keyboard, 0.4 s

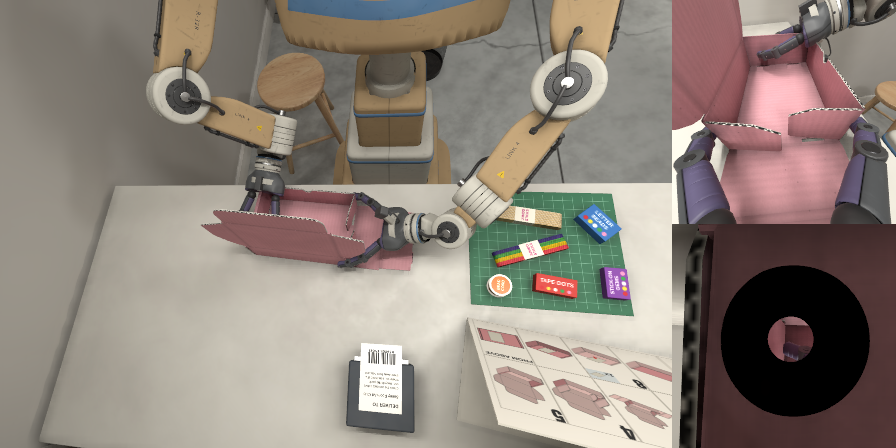R -292 735 252, -21 38 -90, 97 0 -23, 5, tips 0 -16 146, 0 5 145. L -79 734 253, -87 45 18, 21 1 98, 126, tips 0 82 142, 0 -81 141. Base. Camera 1573, -14 93 34, 99 15 0

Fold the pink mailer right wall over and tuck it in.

R> d12 f1 w1 i1 q1 x5 thumb 0 3 -2 index 0 -3 -2 L> d11 thumb 0 3 -1 index 0 -9 -2
